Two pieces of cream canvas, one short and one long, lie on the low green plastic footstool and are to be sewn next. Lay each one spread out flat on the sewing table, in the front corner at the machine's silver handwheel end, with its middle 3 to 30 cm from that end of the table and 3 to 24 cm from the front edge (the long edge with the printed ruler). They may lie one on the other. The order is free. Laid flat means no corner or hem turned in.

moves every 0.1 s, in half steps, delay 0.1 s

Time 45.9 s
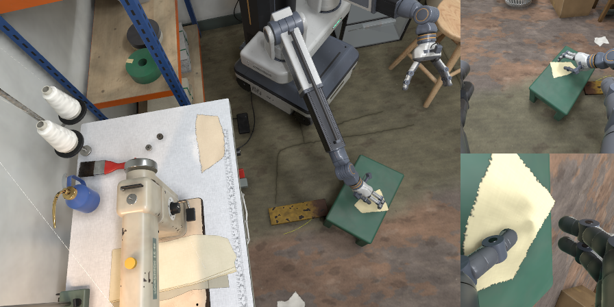C566 R603874338558571459558429459041t500471645i512529647m488529647e560821385 L641774423501553415400497498126t500575645i512426647m488426647e627747494

R441498538
R441498541
R441498538t500496500
R445498536
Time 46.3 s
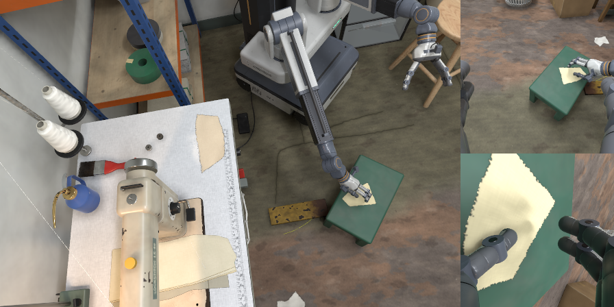C566 R590874346558571459558429459041t500471646i512529647m488529647e549820393 L641774423501553415400497498126t500575645i512426647m488426647e627747494

R448500534
R455500531
R463498525
R481488514t500496501
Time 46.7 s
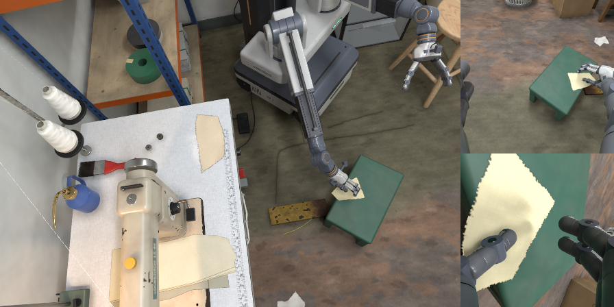C566 R580874353558571459558429459042t500470645i512529647m488529647e540820400 L641774423501553415400497498126t500575645i512426647m488426647e627747494

R492478503
R499480498t500499500
Rt500502500
Rt500503500
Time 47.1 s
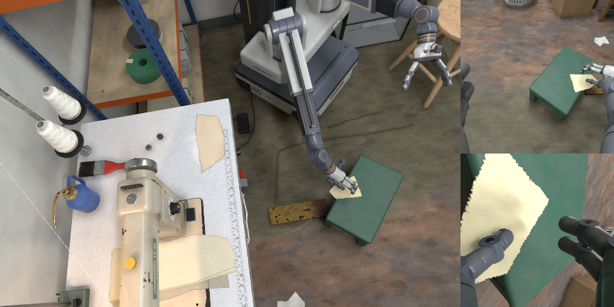C566 R579871353557571459558430459044t500468646i512529647m488529647e539817401 L641774423501553415400497498126t500575645i512426647m488426647e627747494

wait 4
R501498502
hold
hold
hold
R480496503499490498500
R459496508498480497500
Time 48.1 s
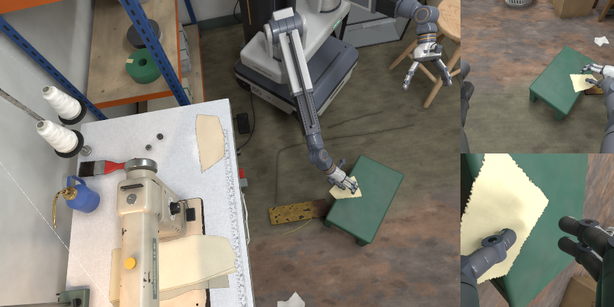C566 R579871354558571460558429459042t500470646i512529647m488529647e537817400 L641774423501553415400497498126t500575645i512426647m488426647e627747494

R444496512498474497500
R437496512499470498500
R431494511499468498500
R434496512499468498500
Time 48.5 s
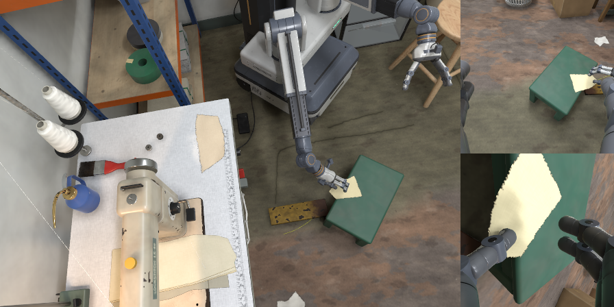C566 R567871356566569471564428473042t500470646i512529647m488529647e522818396 L641774423501553415400497498126t500575645i512426647m488426647e627747494

R449506508500474497500
R464518505500478497500
R481532501500484500500
R497540500500488500500
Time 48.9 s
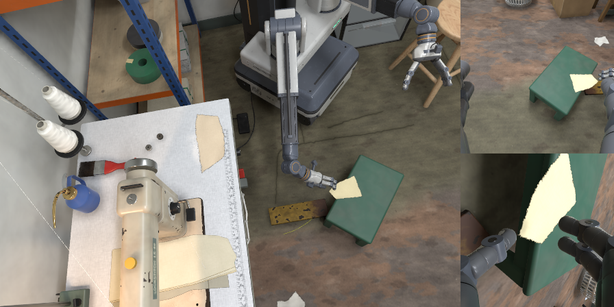C566 R557874358572568484566426485042t500470646i512529647m488529647e513822390 L641774423501553415400497498126t500575645i512426647m488426647e627747494

R513536498500492500500
R525524497500494500500
R536512495
R541502495t500505500i500496500m500496500
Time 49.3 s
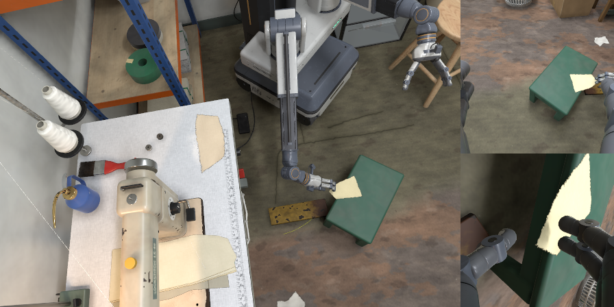C566 R560881357573568488567427489042t500470646i512529647m488529647e517828387 L641774423501553415400497498126t500575645i512426647m488426647e627747494

R535496494t500506500i500495500m500495500
R529496496t500506500i500495500
R516496498t500506500i500495500m500495500
Rt500506500i500495500m500495500
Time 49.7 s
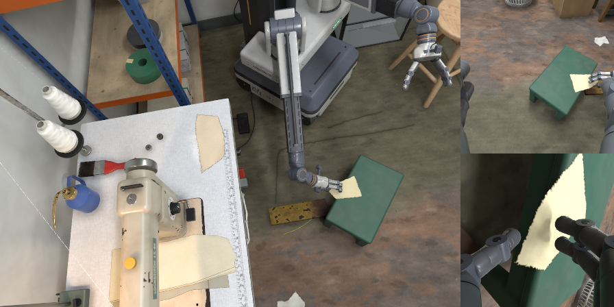C566 R568881356572568488567427489032t500476646i512525647m488525646e522828386 L641774423501553415400497498126t500575645i512426647m488426647e627747494

Rt500506500i500495500m500495500
R500496500t500506500i500495500m500495500
R500494500t500506500i500495500m500495500
Rt500506500i500495500m500495500
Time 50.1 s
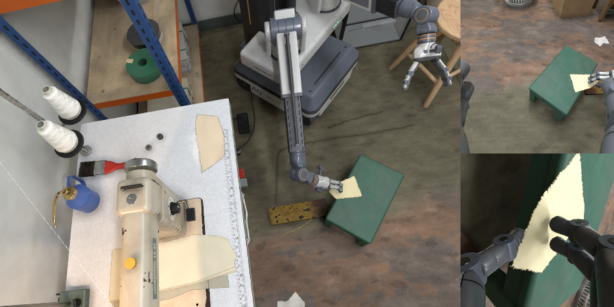C566 R568881356572568488567427489019t500483646i512519647m488519647e522828386 L641774423501553415400497498126t500575645i512426647m488426647e627747494

Rt500506500i500495500m500495500
R500494500t500506500i500495500m500495500
Rt500506500i500495500m500495500
R500492500t500506500i500495500m500495500
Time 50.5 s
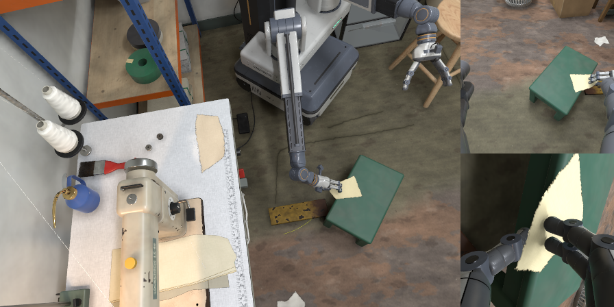C566 R568880356572568488567427489006t500490646i512513647m488513647e522827386 L641774423501553415400497498126t500575645i512426647m488426647e627747494

R500492500t500506500i500495500m500495500
R500492500t500506500i500495500m500495500
R500492500i500494500m500495500
R498490501t500504499i500494500m500494500
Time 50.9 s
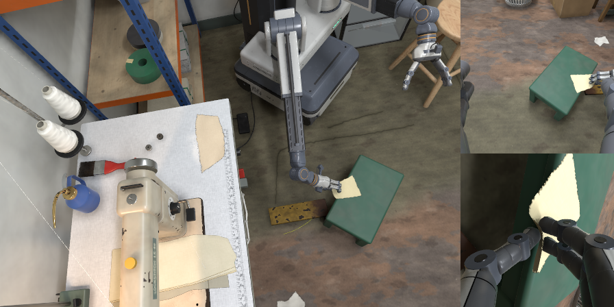C566 R568879356572568488567427489000t500495647i512509647m488510647e522826386 L641774423501553415400497498126t500575645i512426647m488426647e627747494

R496480501500502500500i500493499m500493499
R494466499499506498500i500492499m500492499
R492448499499508498500t500507497i500495498m500495498
R488434501499510498500t500511495i500492496m500492496
